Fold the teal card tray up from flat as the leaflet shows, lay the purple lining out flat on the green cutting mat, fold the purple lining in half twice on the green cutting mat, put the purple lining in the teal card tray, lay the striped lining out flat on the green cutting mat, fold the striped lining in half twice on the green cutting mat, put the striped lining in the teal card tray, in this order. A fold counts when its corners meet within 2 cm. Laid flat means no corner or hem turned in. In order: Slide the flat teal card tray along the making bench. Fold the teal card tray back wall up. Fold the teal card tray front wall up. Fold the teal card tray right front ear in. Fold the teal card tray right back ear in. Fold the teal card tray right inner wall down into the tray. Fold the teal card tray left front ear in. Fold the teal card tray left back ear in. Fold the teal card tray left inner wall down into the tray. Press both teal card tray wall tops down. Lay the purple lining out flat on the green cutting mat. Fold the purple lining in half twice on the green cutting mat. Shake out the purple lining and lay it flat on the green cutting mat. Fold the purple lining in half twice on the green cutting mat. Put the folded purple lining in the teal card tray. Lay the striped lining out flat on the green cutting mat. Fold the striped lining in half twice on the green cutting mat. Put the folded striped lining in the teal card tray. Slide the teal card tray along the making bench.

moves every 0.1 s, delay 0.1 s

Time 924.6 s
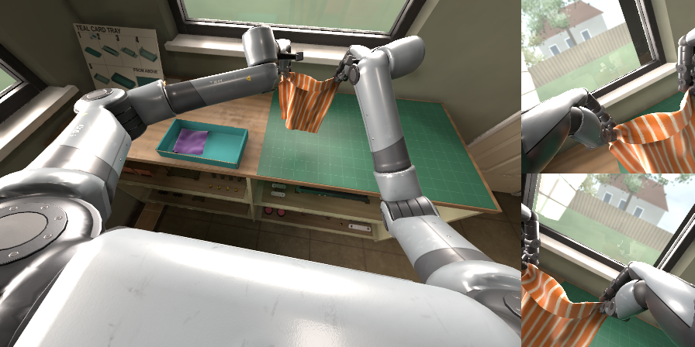C560 R566587392480590538517465592000t516537624i524551625m506551625r487547621e584600278 L523587400530591530484535408000t516464624i524449625m506451625r487452621e426565320 E510560

hold
hold
hold
B500500500
R500500500 L500500500
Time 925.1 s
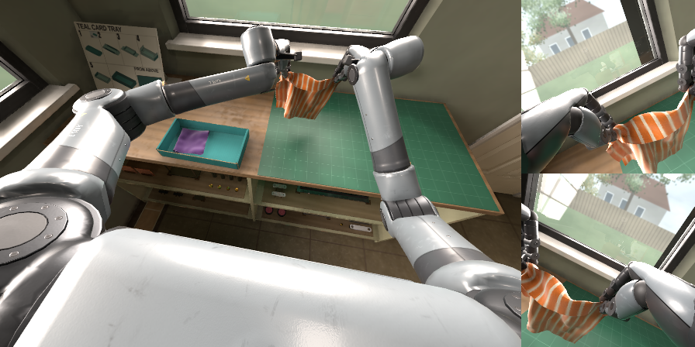C560 R566588392480591538517465592000t516537624i524551625m506551625r487547621e584600277 L522587400530591529484535408000t516464624i524449625m506451625r487452621e426565318 E510560

hold
hold
hold
hold
hold
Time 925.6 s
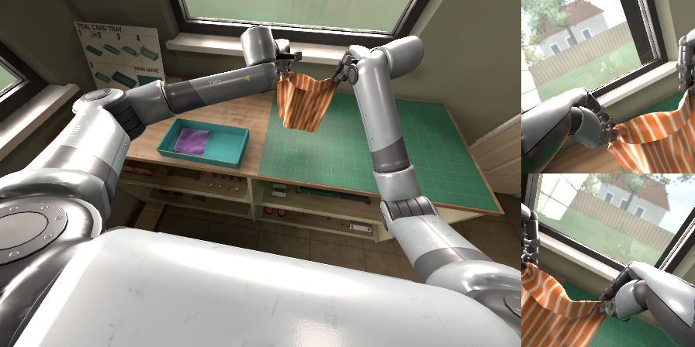C560 R566588392480591537517465592000t516537624i524551625m506551625r487547621e584600277 L522588400530591529484535408000t516464624i524449625m506451625r487452621e426565318 E510560

hold
hold
hold
hold
hold
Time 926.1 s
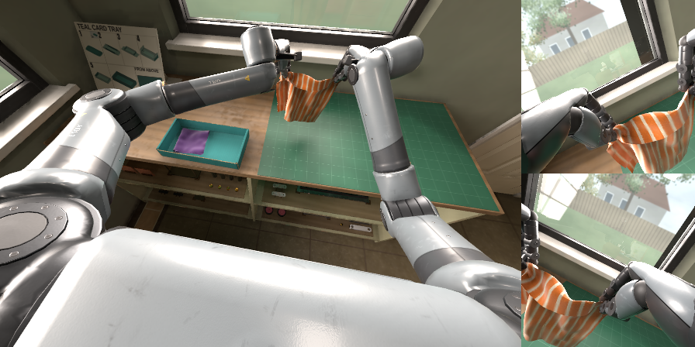C560 R566588392480591537517465592000t516537624i524551625m506551625r487547621e584600277 L522588400530591529484535408000t516464624i524449625m506451625r487452621e426565318 E510560

hold
hold
hold
hold
hold
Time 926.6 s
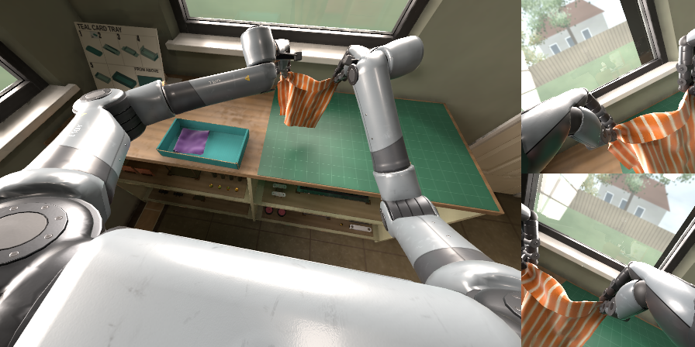C560 R566588392480591537517465592000t516537624i524551625m506551625r487547621e584600277 L522588400530591529484535408000t516464624i524449625m506451625r487452621e426565318 E510560

hold
hold
hold
hold
hold
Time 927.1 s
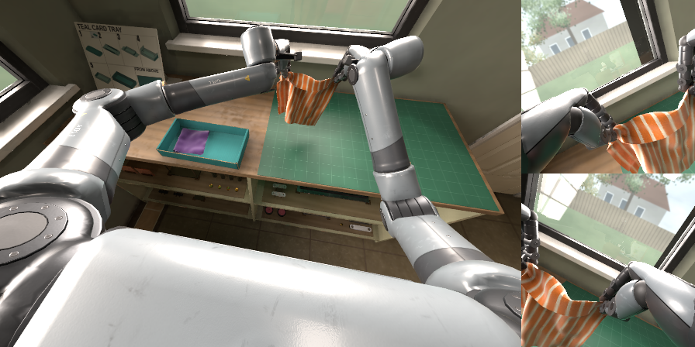C560 R566588392480591537517465592000t516537624i524551625m506551625r487547621e584600277 L522588400530591529484535408000t516464624i524449625m506451625r487452621e426565318 E510560

hold
hold
hold
hold
hold
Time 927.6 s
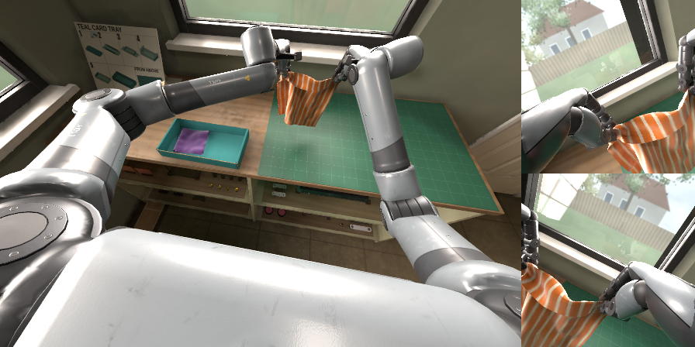C560 R566588392480591537517465592000t516537624i524551625m506551625r487547621e584600277 L522587400530591529484535408000t516464624i524449625m506451625r487452621e426565318 E510560

hold
hold
hold
hold
hold
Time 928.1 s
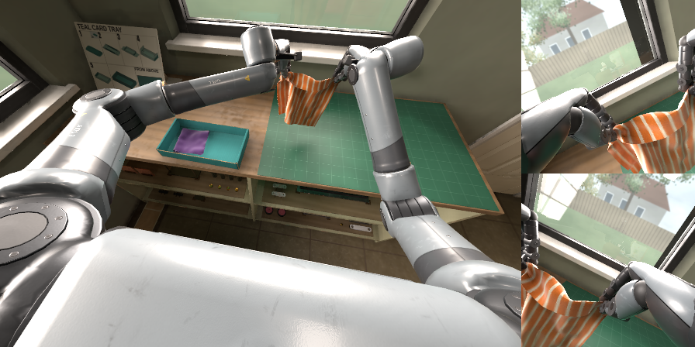C560 R566588392480591537517465592000t516537624i524551625m506551625r487547621e584600277 L522587400530591529484535408000t516464624i524449625m506451625r487452621e426565318 E510560

hold
hold
hold
hold
hold
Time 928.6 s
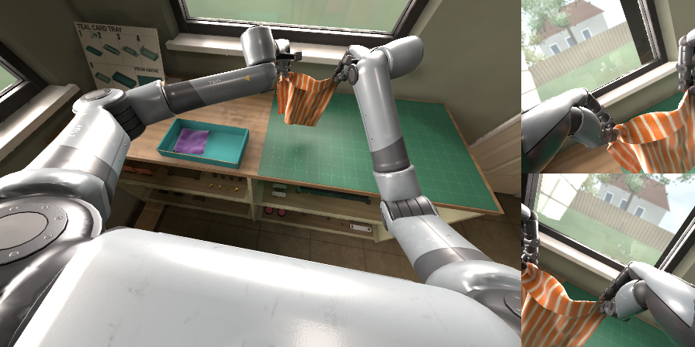C560 R566588392480591537517465592000t516537624i524551625m506551625r487547621e584600277 L522587400530591529484535408000t516464624i524449625m506451625r487452621e426565318 E510560

hold
hold
R501500501 L500500501
R502500502 L501500502
R504500503 L502500503
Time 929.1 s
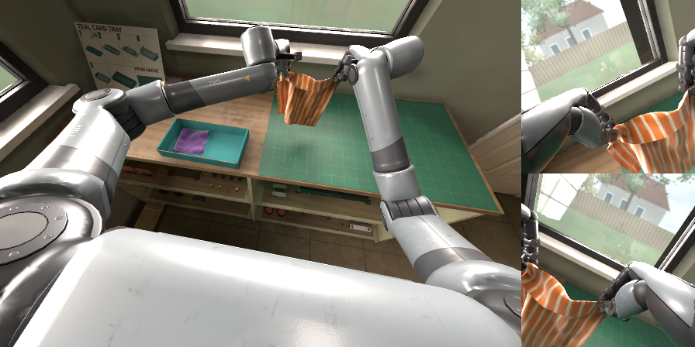C560 R566588392480591537517465592000t516537624i524551625m506551625r487547621e584599277 L522588400530591529484535408000t516464624i524449625m506451625r487452621e426565318 E510560

R505500504 L502500504
R506501505 L502500506
R507501506 L503501507
R507500506 L503501507
R507500506 L503501507
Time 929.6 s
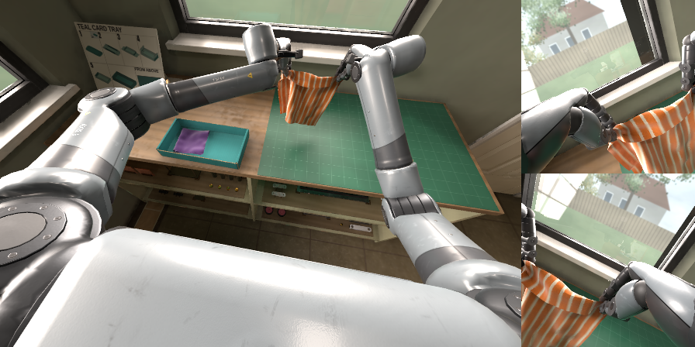C560 R569588395480591537517466592000t516537624i524551625m506551625r487547621e585598278 L524588404530591529484535408000t516464624i524449625m506451625r487452621e429565319 E510560

R507501506 L503500506
R507501506 L503500506
R507501506 L503500507
R507501506501500500500 L503501507
R506501506 L503501506
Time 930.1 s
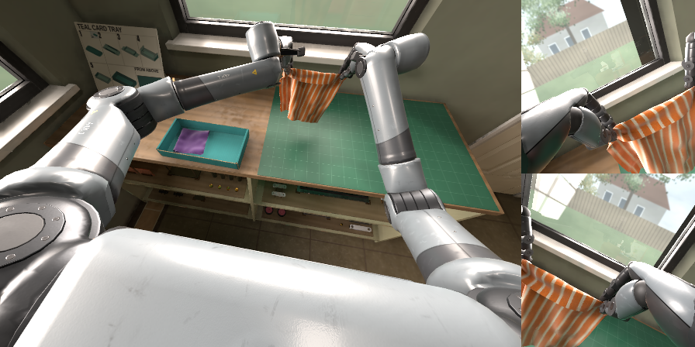C560 R573589398480591537517466592000t516537624i524551625m506551625r487547621e585596280 L525588407530591529484535408000t516464624i524449625m506451625r487452621e432565320 E510560

R506501505 L502501505
R504500503 L502500503
R503500502 L501499502
L500499501
hold
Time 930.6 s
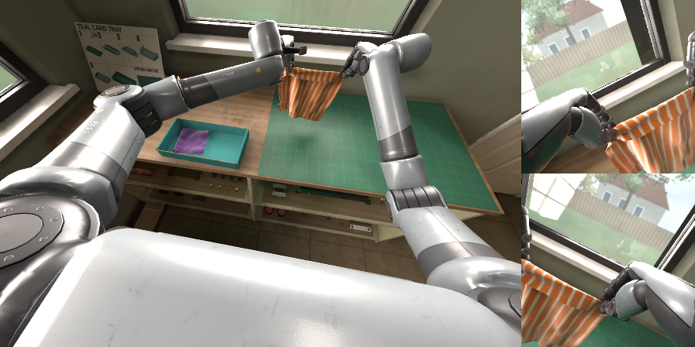C560 R575589401480590538517465592000t516537624i524551625m506551625r487547621e586594281 L527588409530591529484535408000t516464624i524449625m506451625r487452621e435564321 E510560

hold
hold
hold
L499500500
hold
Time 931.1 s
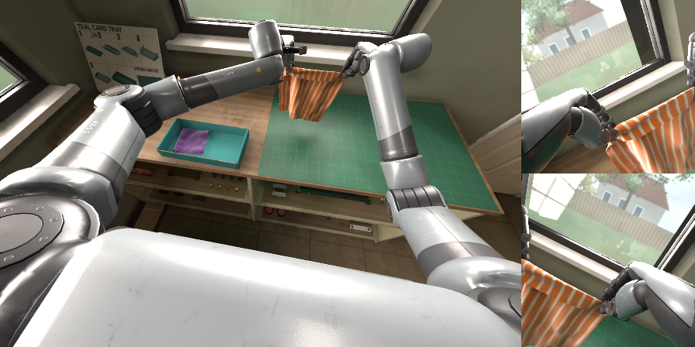C560 R575589401480590538517465592000t516537624i524551625m506551625r487547621e586594281 L527588409530591529484535408000t516464624i524449625m506451625r487452621e435564321 E510560

hold
L499499500
hold
hold
hold
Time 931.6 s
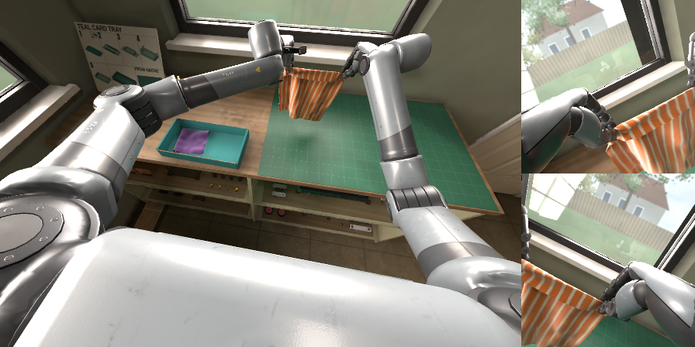C560 R575589401480590538517465592000t516538624i524551625m506551625r487547621e586595281 L526588410530591529484535408000t516464624i524449625m506451625r487452621e434564321 E510560

hold
hold
hold
hold
hold
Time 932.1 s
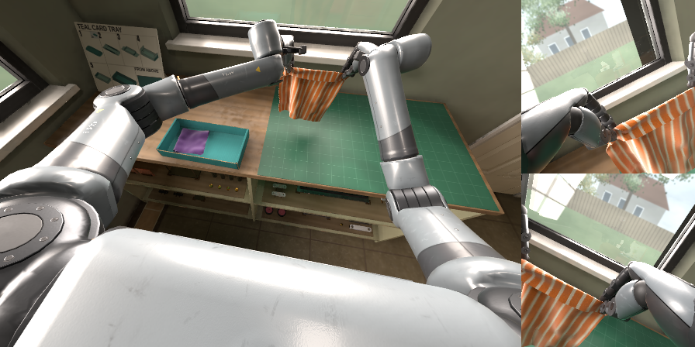C560 R575589401480590538517465592000t516538624i524551625m506551625r487547621e586595281 L526588410530591529484535408000t516464624i524449625m506451625r487452621e434564321 E510560

hold
hold
hold
hold
hold
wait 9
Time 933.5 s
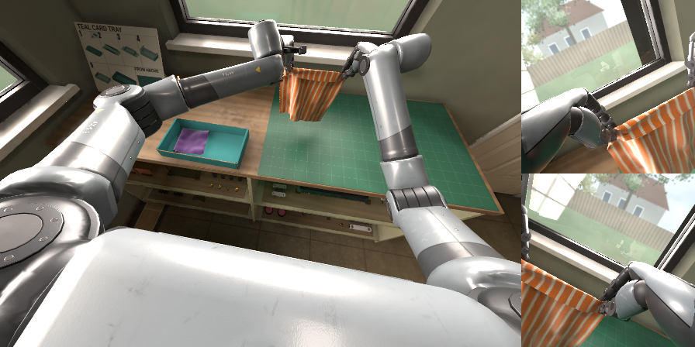C560 R575589401480590538517465592000t516538624i524551625m506551625r487547621e586595281 L526588410530591529484535408000t516464624i524449625m506451625r487452621e434564321 E510560

hold
hold
hold
hold
hold
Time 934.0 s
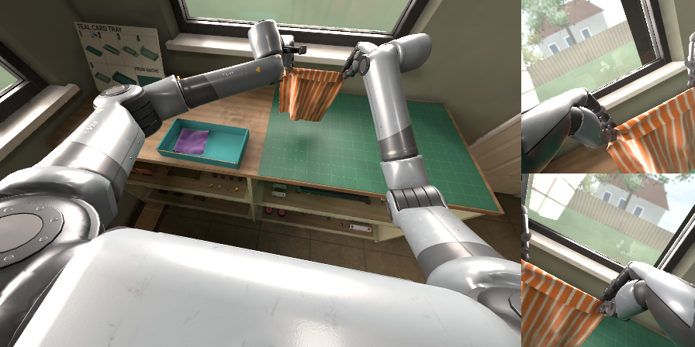C560 R575589401480590538517465592000t516538624i524551625m506551625r487547621e586595281 L526588410530591529484535408000t516464624i524449625m506451625r487452621e434564321 E510560

hold
hold
hold
hold
hold
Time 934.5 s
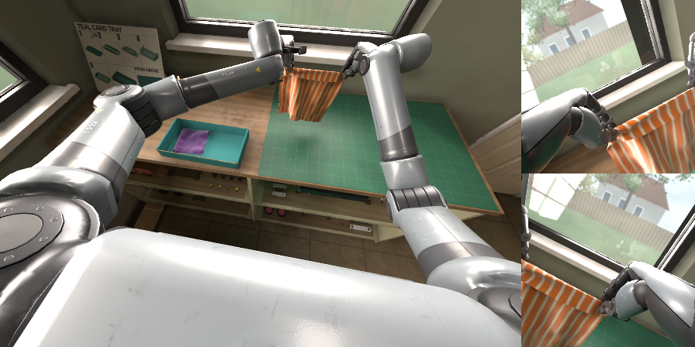C560 R575589401480590538517465592000t516538624i524551625m506551625r487547621e586595281 L526588410530591529484535408000t516464624i524449625m506451625r487452621e434564321 E510560

hold
hold
hold
hold
hold
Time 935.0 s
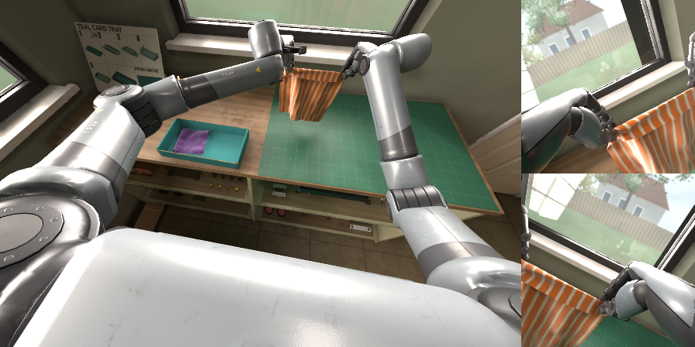C560 R575589401480590538517465592000t516538624i524551625m506551625r487547621e586595281 L526588410530591529484535408000t516464624i524449625m506451625r487452621e434564321 E510560

hold
hold
hold
hold
hold
hold
